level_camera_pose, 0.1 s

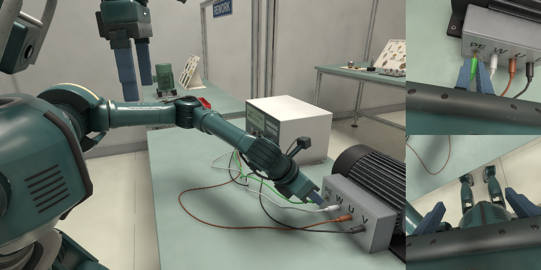R -110 77 427, 0 100 0, 2 0 -100, 110. L 260 408 542, 68 71 17, 23 1 -97, 11. Base. Camera 469, -2 38 93, 100 6 0
R472519357500600500502500400110 L565602385568571517523501403011 B500500500

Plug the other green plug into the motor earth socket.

L566602386568571517523501403000
